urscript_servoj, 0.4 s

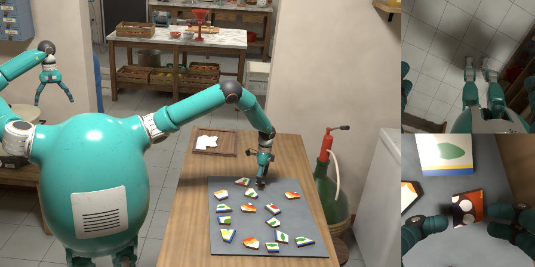R joints 50 134 -123 92 152 -39 -37, -33 -710 41, 0 0 -100, 77 -63 0, 39, tips 0 -29 130, 12 28 131, -12 27 131. L joints 100 52 -50 96 -75 115 -19, 420 128 313, 0 0 -100, 0 -100 0, 126, tips 0 75 145, 12 -74 147, -12 -74 147. Torso joints 486. Base. Camera -1276 41 993, 83 -30 -46, -32 -95 4
servoj([0.8804, 2.3465, -2.1395, 1.6032, 2.6565, -0.6748, -0.6373]) # right
rq_move(176) # right
set_thumb([0.000, -0.029, 0.130]) # right
set_index([0.012, 0.028, 0.131]) # right
set_middle([-0.012, 0.027, 0.131]) # right
servoj([1.7367, 0.8992, -0.8807, 1.6753, -1.3041, 1.9995, -0.3240]) # left
rq_move(0) # left
set_thumb([0.000, 0.075, 0.145]) # left
set_index([0.012, -0.074, 0.147]) # left
set_middle([-0.012, -0.074, 0.147]) # left
set_torso([0.486])
set_base([0.000, 0.000, 0.0000])

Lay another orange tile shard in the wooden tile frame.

servoj([0.9277, 2.3015, -2.2146, 1.5876, 2.6839, -0.6296, -0.6617]) # right
servoj([1.7378, 0.9008, -0.8795, 1.6762, -1.3036, 2.0001, -0.3240]) # left
set_base([0.000, 0.000, 0.0002])
